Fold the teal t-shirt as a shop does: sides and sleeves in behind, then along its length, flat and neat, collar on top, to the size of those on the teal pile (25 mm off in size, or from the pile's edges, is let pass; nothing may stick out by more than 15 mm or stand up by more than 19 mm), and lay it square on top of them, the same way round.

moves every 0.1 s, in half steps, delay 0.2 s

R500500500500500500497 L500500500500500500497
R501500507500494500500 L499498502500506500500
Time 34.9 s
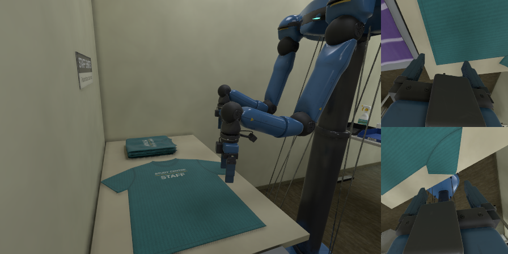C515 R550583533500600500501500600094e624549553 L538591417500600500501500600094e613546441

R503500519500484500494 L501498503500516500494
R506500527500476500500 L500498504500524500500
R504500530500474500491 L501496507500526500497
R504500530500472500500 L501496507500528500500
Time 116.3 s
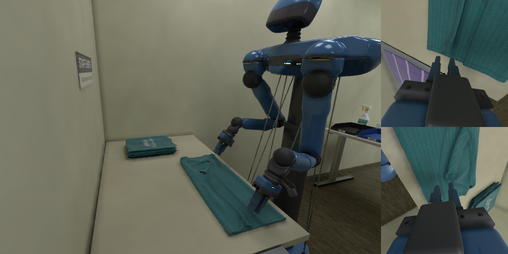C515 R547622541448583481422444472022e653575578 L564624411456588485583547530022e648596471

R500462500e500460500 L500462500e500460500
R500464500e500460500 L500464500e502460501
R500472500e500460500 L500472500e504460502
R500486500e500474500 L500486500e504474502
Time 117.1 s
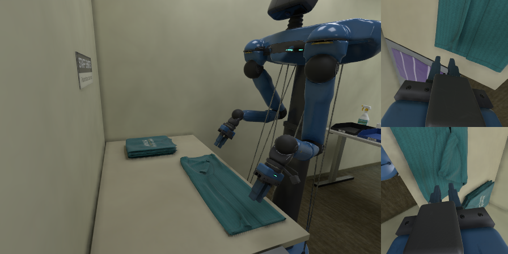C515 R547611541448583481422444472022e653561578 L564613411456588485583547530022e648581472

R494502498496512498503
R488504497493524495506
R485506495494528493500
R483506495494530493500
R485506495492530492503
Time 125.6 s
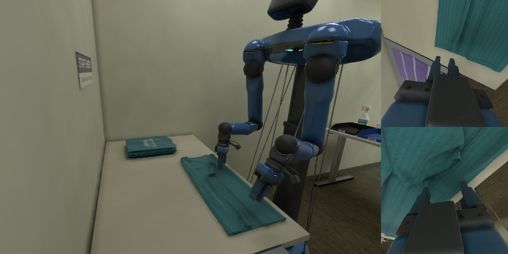C515 R553634521499600500536500593078e613581574 L564612411456588485583547530022e648581472

R511476494
R507476494
R502476494
R502476496
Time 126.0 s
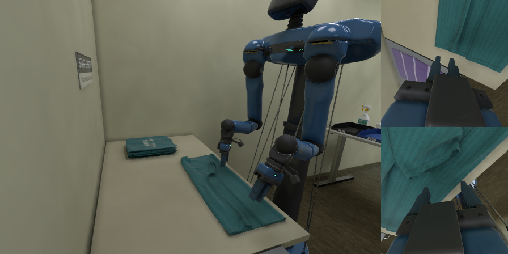C515 R556629520499600500536500593078e613580575 L564612411455588485583547530022e648581472

R502476496
R501476498
R502478501
R502486501
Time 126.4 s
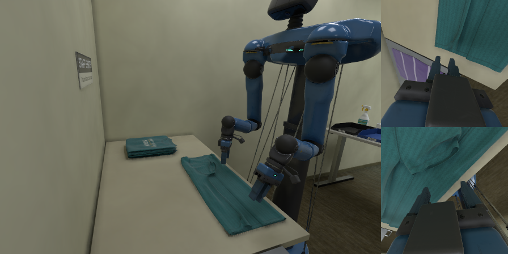C515 R556624519499600500537500593078e612581575 L564612411455588485583547530022e648581472

hold
hold
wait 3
R498500499
hold
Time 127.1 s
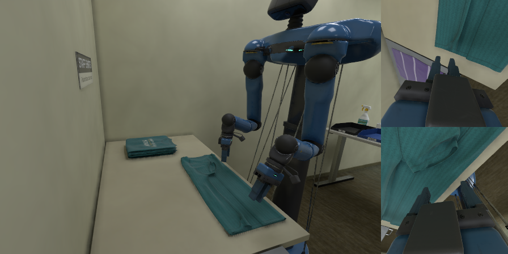C515 R557621519500600500536500593078e611581574 L564612411455588485583547530022e648581472

hold
hold
R491504507500494500492
R481510514500490500482
R477514518500486500500
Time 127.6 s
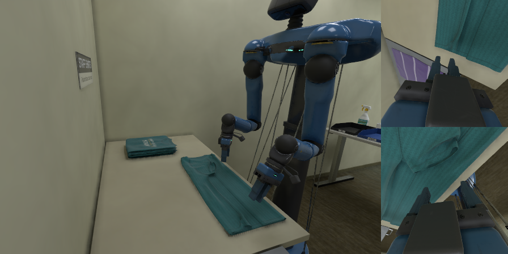C515 R556621519500600500536500593078e611581574 L564612411455588485583547530022e648581472

R475516522500484500471
R474518524500484500500
R474518524500484500475
R476516520500484500500
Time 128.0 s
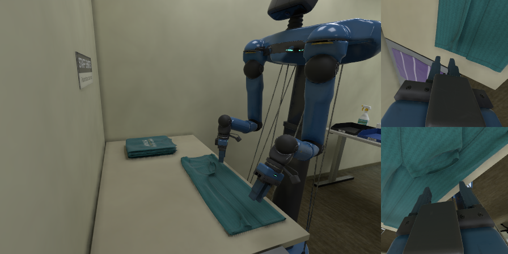C515 R551624523500600500527500596063e613581572 L564612411455588485583547530022e648581472

R477514518502486501491
R478514516501488503500
R479516513499488502500
R484526511500492500500
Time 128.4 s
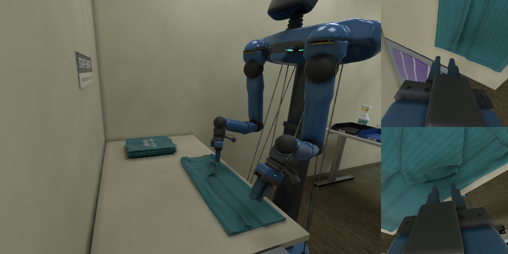C515 R546628528500600500515500599029e613581569 L564612411455588485583547530022e648581472

R491534507
R495532502
R500526500
R502518501
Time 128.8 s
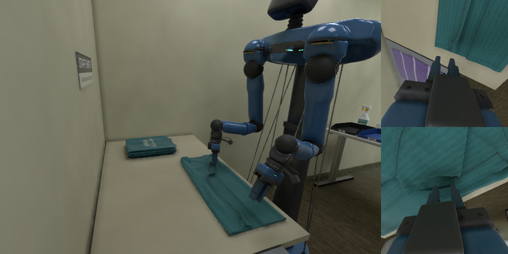C515 R542634530500600499509501600029e613582568 L564612411455588485583547530022e648581472

R503512499
R507506499
R511502500
R513500499
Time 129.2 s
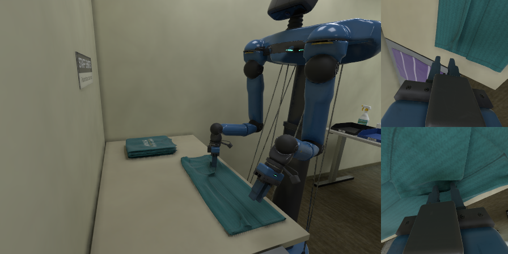C515 R542638530500600500509500600029e613582568 L564612411455588485583547530022e648581472

R516500498
R516498498
R515498500
R516500498
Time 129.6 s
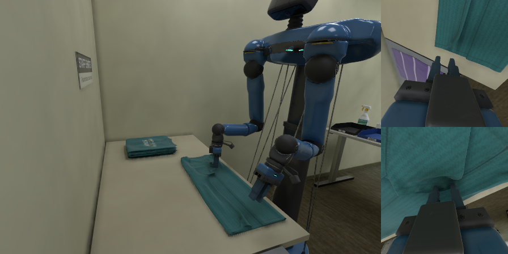C515 R545639530500600500509500600029e615581570 L564612411456588485583547530022e648581472

R514500497
R514500497
R516498498
R513490499
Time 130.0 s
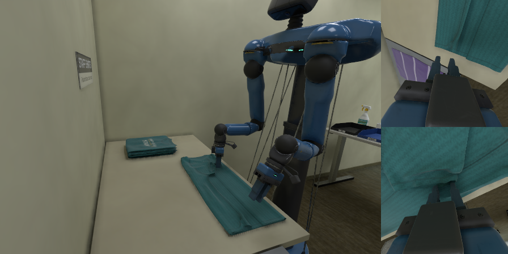C515 R549639529500600500509500600029e617580572 L564612411455588485583547530022e648581472

R511480500
R507466499
R505456498
R504452500
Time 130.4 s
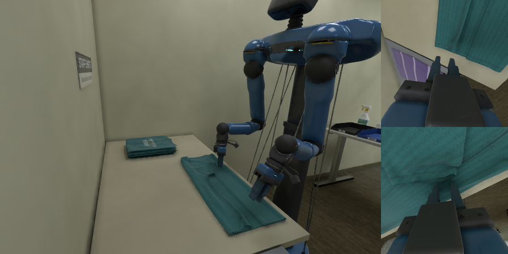C515 R552636529500600500509500600029e618580574 L564612411455588485583547530022e648581472

R504456502
R502472501
hold
hold
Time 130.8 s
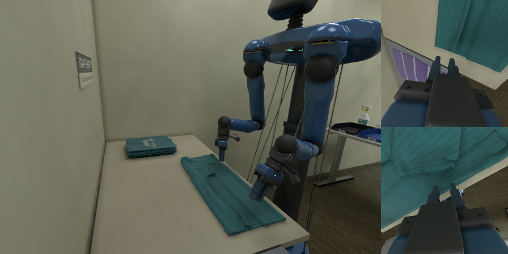C515 R553626529500600500509501600029e618580574 L564612411455588485583547530022e648581472

hold
R500496500 L500494500
R500482500e500482500 L500482500e500482500
R500466500e500464500 L500466500e500464500
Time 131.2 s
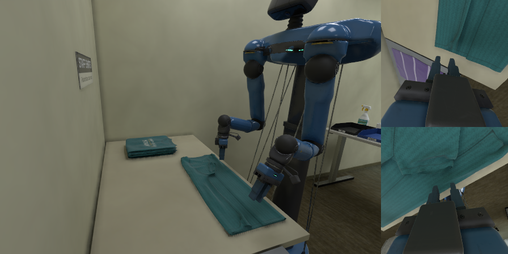C515 R553625529500600500509500600029e618580574 L564612411456588485583547530022e648581472

R500458500e500458500 L500458500e500458500
R500462500e500460500 L502462501e500460500
R500472500e500468500 L500472500e502468501
R500488500 L500488500
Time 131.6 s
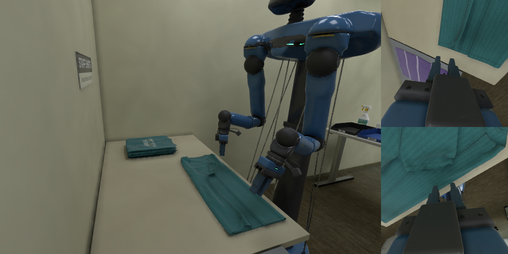C515 R553617529500600500509500600029e618573574 L564605411455588485583547530022e648575471

hold
hold
hold
hold
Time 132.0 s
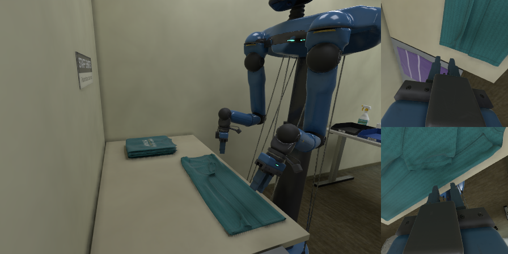C515 R553615529500600500509500600029e618569574 L564602411456588485583547530022e648571472

B499501499
B498504496
B495507492
B493510489
B490514486
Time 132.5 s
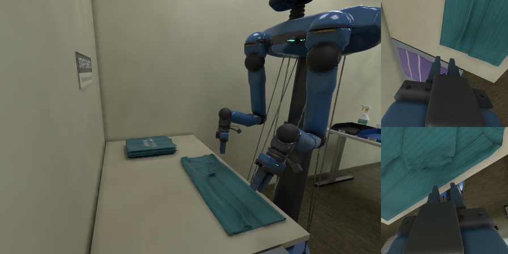C515 R554615529500600499510501599029e619569573 L564602411455588485583547529022e648571471

B488518482
B486521478
B484524474
B482527471
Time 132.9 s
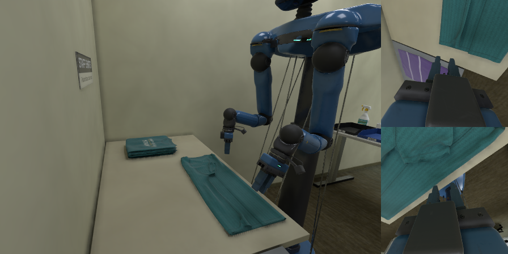C515 R561615528500600499515501599029e627569569 L566602410455588487585547525022e652571466

B481529469
B479532467
B477534464
B476536462
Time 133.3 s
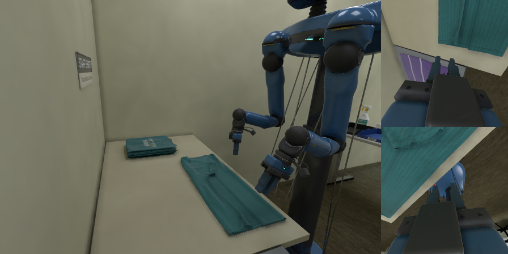C515 R575615525500600499524501597029e643569561 L568602407454588491587547517022e659571456

B476538460
B475540458
B474541457
B473542456
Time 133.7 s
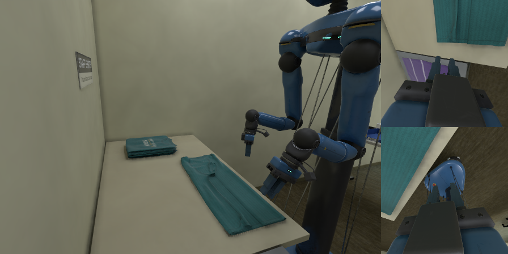C515 R592615520500600499536501593029e664569547 L571602403453588497588547506022e667571441

B472543455
B472543455
B473543455
B473542455
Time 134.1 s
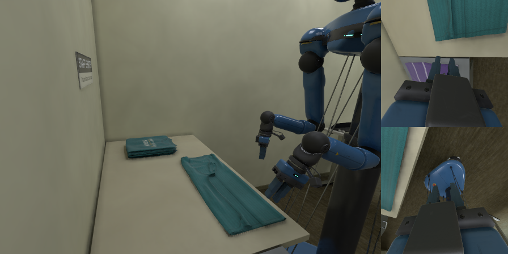C515 R610615511500600500548500588029e685569529 L574602398453588504588547494022e674571423

B473542456
B473541457
B474540458
B475538460
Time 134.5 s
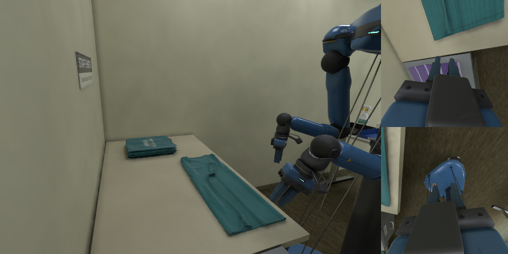C515 R627615500500600500560501580029e704569507 L575602393454588510586547482022e678571403

B477536462
B478534464
B479532466
B480530468
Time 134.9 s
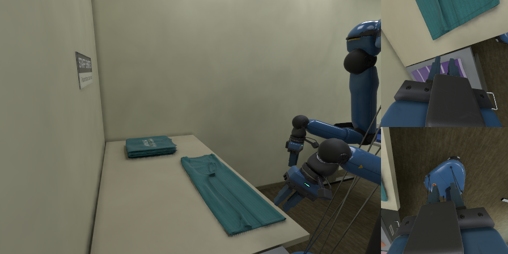C515 R641615488499600500569500572029e719569485 L577602388455588516583547471022e680571386

B482527471
B484524475
B486521478
B488517481
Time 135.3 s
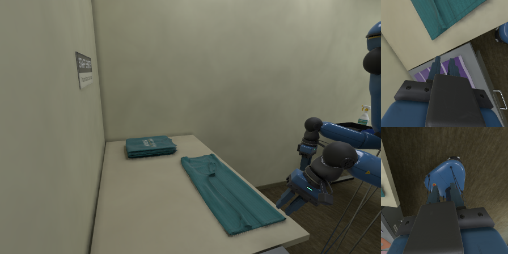C515 R651615477500600500576500565029e728569466 L577602385457588520580547464022e679571372

B490514485
R499500502 B493511489
B495507492
B497503496
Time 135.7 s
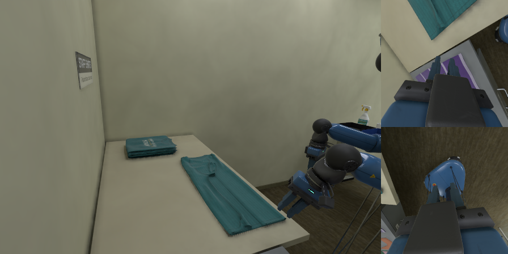C515 R656615471500600500579500561029e733569455 L577602382458588522578547459022e679571363

hold
hold
hold
hold
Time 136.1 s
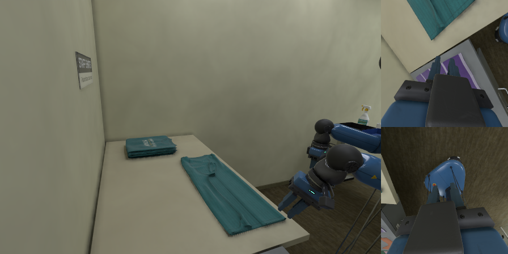C515 R657615470500600500580500560029e734570452 L577602382459588523578547458022e678571361

hold
R481498483500494500500 L489498506503490499500
R461500470500488500500 L478498515504478495504
R453500467500486500500 L475502517504474495500
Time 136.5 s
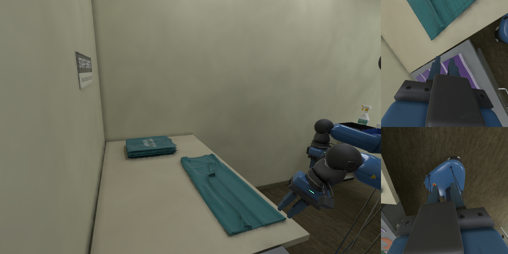C515 R656615470500600500580500560029e734570452 L577602383459588522578547459022e678571361

R452500466500484500504 L475502517504474495500
R452500464500484500500 L476500516505474493500
R453498462500484500500 L477500514505472493500
R453498462498484499500 L476502516505470493500
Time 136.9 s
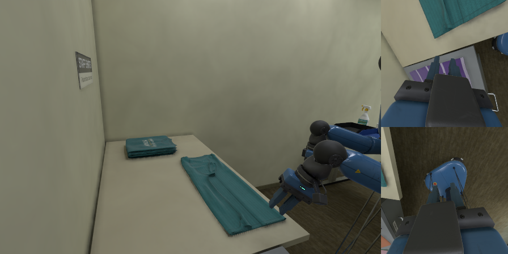C515 R646615462500600500572500569029e726572457 L571602386458589517586545477026e672572360

R453500462498484499497 L477502518505470493500
R454500465499482502500 L477502518505470493500
R455498467499482502500 L476504516505470493500
R456498466500482500500 L478504516505470493500
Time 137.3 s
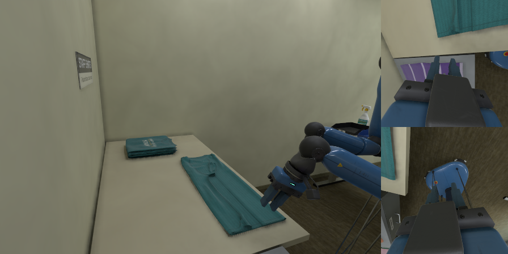C515 R635615453500600500563500578033e714573458 L566603390459591511591541500026e664573361

R455500463500482500500 L479502517507468494500
R456502466498482499500 L480502515507468494500
R460500467498482499500 L481504514505466493504
R460500467499480502500 L480504515505466493500
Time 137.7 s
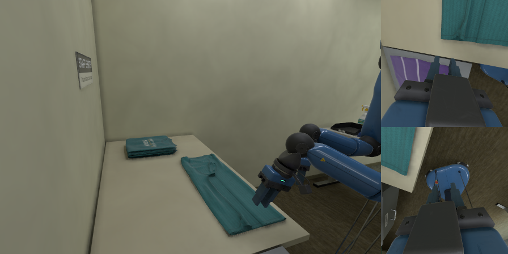C515 R625615446500600500551500586031e704573458 L561604394462592505590536524026e656573364

R459502469499480502500 L481504514505466493500
R461502470500480500500 L481506514508466492500
R463502471500480500504 L481506514508466492500
R464502471500482500500 L484506513505466493500
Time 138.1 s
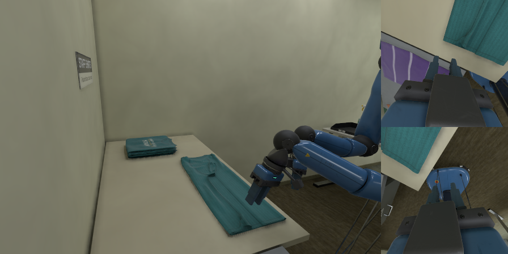C515 R616615439500600500537500593031e694572455 L557605397466594500582530549030e648573367

R466500472500482500500 L485508513505466493500
R469500476499480502500 L486510511507466494500
R470502478499480502497 L486510511508466492500
R471502481500480500500 L489510510506466492500
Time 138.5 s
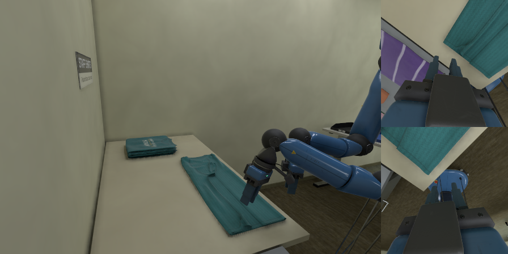C515 R608616432500600500523500597035e685570452 L553607400472596496567523570030e641572370

R475502483500480500500 L490510509505466493500
R478502482500480500500 L489512510505466493500
R479502482500480500500 L489512510508466492504
R480504485500482500500 L491512507507468494500
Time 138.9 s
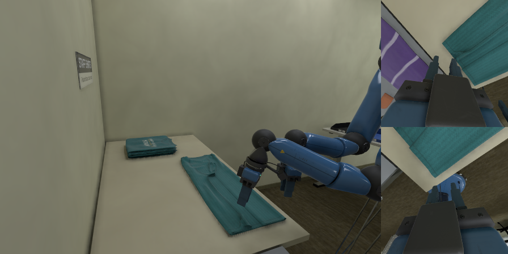C515 R602617428500600500508500600032e679568450 L550610402479597493547516587030e634570373

R481504488500482500500 L493514506505468493500
R485504489499480502500 L495514507505468493500
R487502490499482502504 L496514505507468494500
R491502492500482500500 L496514505507468494500
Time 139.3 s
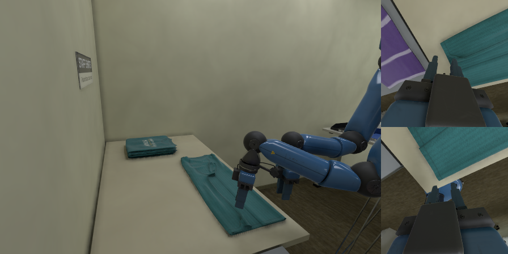C515 R598618425500600501493499600032e674566448 L548613404486599493524510597034e629568376

R492504492500482500500 L496514505505468493500
R492504492500484500497 L496514505505470493503
R493504495500484500500 L498516504505470493500
R497504497500484500500 L500518504505470493500
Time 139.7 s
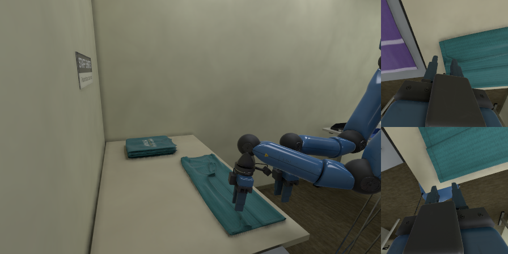C515 R595619423500600500479500598036e672565447 L547616405492600495499505600034e625567377

R501506498500484500500 L500516504507472494500
R500516500500490500500 L499516502506474496503
R500526500500496500500 L500520500504476495497
R500536500 L500534500502482496500
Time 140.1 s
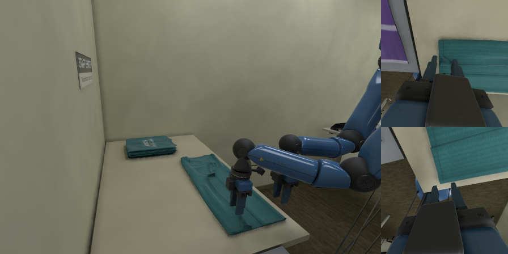C515 R595620422500600500467500594033e671565446 L547620406498600498477501597037e622566377

R501542503 L500546500501492498500
R501528503 L500530500
L500508500502498501500
hold
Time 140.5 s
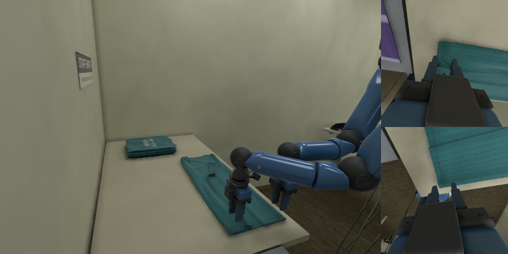C515 R595628422500600501466500594033e671565446 L547628406501600499467501594034e621565377

hold
hold
hold
R500512500 L500512500
R500526500 L500526500
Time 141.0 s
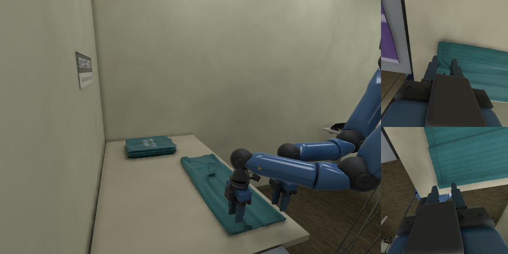C515 R595628422500600500466500594033e671565446 L547628406500600500466500594034e621565377

R499530502 L498532499
R499530502 L496532498
R499530502 L498530499
R499528502 L500528500
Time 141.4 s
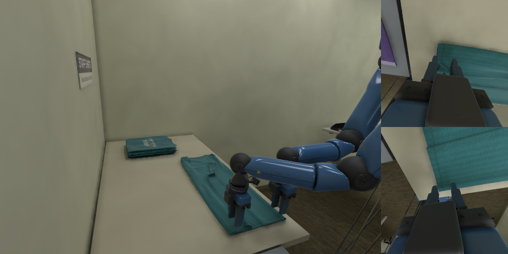C515 R595633423500600500466500594033e670564446 L547633406500600500466500594034e621565377

R500522500 L501522503
R500516500 L501516503
R500512500 L500510500
R502508501 L500508500
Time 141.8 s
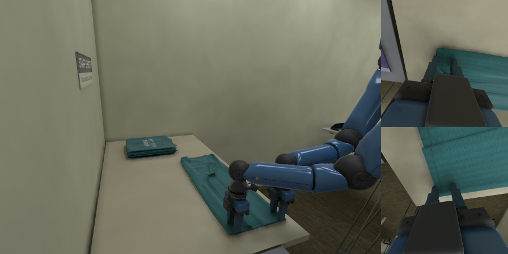C515 R594639423500600500466500594033e669564446 L546640406500600500466500594034e619564378

R502506501 L500506500
R500506500 L500506500
hold
hold
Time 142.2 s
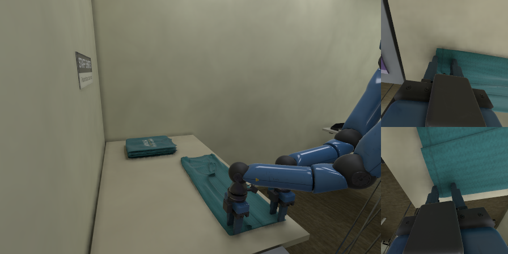C515 R594641423500600500466500594033e669564446 L546641406500600500466500594034e619564378

R502506501500500500497 L500504500500500500496
R502506501500500500493 L500504500500500500492
R499504502
R499504502501500498490 L499504502500500500490
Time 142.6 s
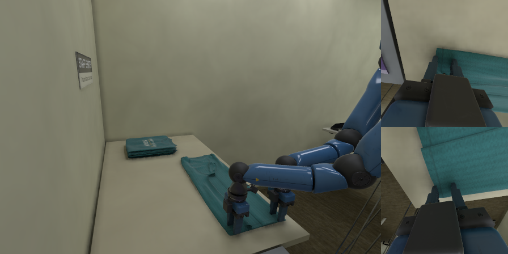C515 R594641423500600500466500594033e669564446 L546641406500600500466500594034e619564378

R500504504 L498504504
R499504506500500500495 L498504504501500498494
L498504504
R500504504500500500496 L498504504500500500496
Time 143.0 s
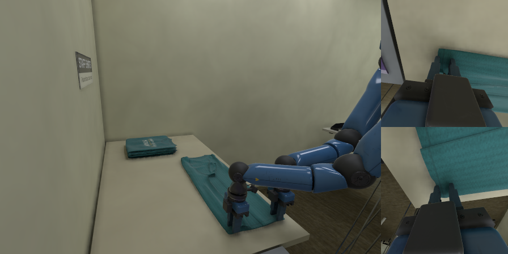C515 R594641423500600500466500594019e668563446 L546641406500600500466500594019e619564378

R499504506
R499506506501500498496 L501504503500500500496
R498506504 L500504504
R498504504500500500497 L498504504500500500497
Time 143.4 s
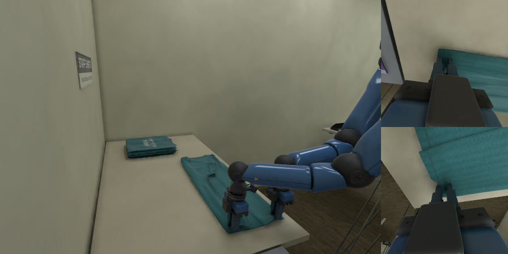C515 R594641424500600500466500594011e669564446 L546641407500600500466500594011e618563378

R498504506 L498504504
R500504504500500500497 L498504506500500500497
R500504504
R500506504 L499504502
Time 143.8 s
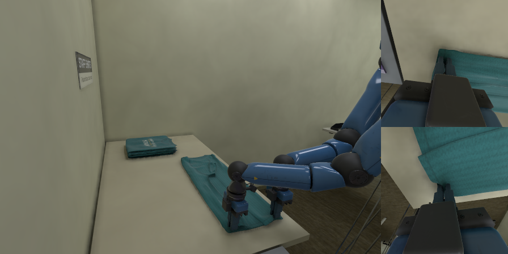C515 R593641425500600500466500594002e668563447 L546641408500600500466500594002e618563379

R500506504 L498504504
R500504504
hold
L499504502
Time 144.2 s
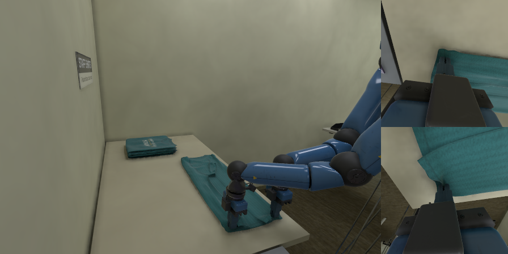C515 R593641425500600500466500594002e668563447 L545641408499600500466500594002e617563379

hold
hold
hold
R498494510 L497494507
R497482518499500502500 L494482515
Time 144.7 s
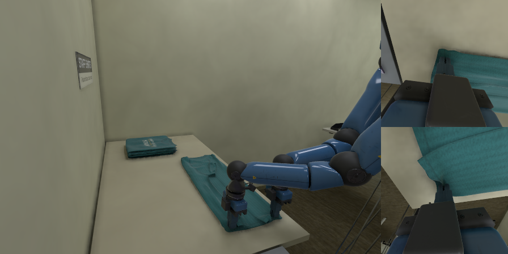C515 R593641426500600500466500594002e668563447 L545641409499600500466500594002e617563380

R496474520 L492472518499502502500
R496468520499500502500 L494466519
R494466519500500504500 L494466519499500502500
R494466519500500504500 L493466521
